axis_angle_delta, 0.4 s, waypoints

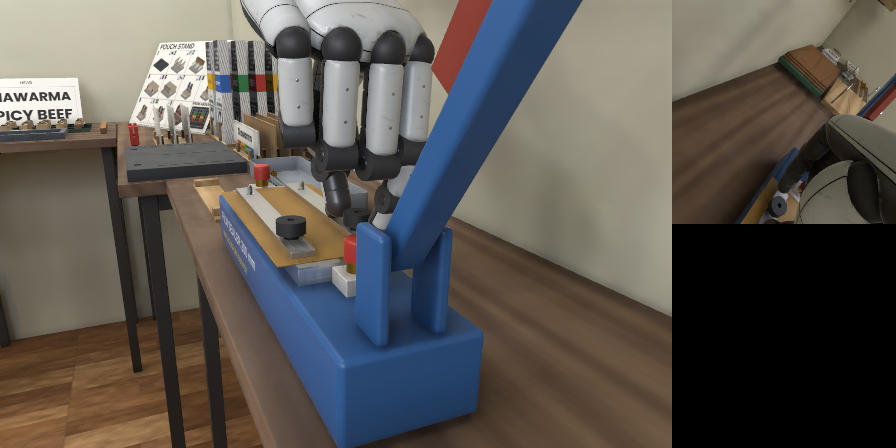R 573 -166 101, -1 0 -100, 17 -98 0, 19, tips 21 39 177, 21 96 178, 9 62 103, -14 57 93, -31 56 84. Base. Camera 411 -507 205, 37 88 -31, 92 -39 0

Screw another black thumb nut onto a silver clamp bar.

position: -0.1 -0.1 0.0; rotation: 0.01 -0.02 1.00 35.2; gripper: 1.9; thumb: 0.0 0.0 0.0; index: 0.0 -0.1 0.0; middle: 0.0 0.0 0.3; ring: 0.0 0.0 0.1; little: 0.0 0.0 0.0
base: 0.0 0.0 0.0
